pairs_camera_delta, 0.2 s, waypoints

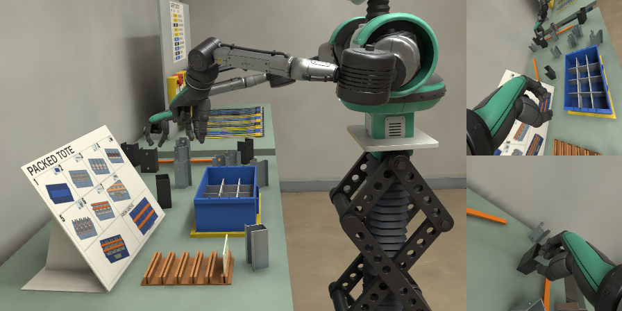R -287 -47 1810, -16 95 28, -98 -19 9, 17, tips 15 31 124, 24 63 126, 6 63 125, -10 40 66, -21 39 59. L -84 -47 1163, 3 97 25, 46 21 -86, 24, tips 15 -27 124, 24 -67 125, 6 -66 125, -10 -40 66, -22 -39 59. Base. Camera 507, -4 -97 -25

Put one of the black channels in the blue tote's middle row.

R: position x=-1 y=+19 z=+5 rotation rx=+0.0 ry=+0.0 rz=+0.1 grip=-8 thumb thumb_x=+0 thumb_y=+5 thumb_z=+0 index index_x=+0 index_y=-6 index_z=+0 middle middle_x=+0 middle_y=-5 middle_z=+0 ring ring_x=+0 ring_y=+0 ring_z=+0 little little_x=+0 little_y=+0 little_z=+1 | L: position x=+0 y=+0 z=+0 thumb thumb_x=+0 thumb_y=+0 thumb_z=+0 index index_x=+0 index_y=+0 index_z=+0 middle middle_x=+0 middle_y=+0 middle_z=+0 ring ring_x=+0 ring_y=+0 ring_z=-1 little little_x=+1 little_y=+1 little_z=+0
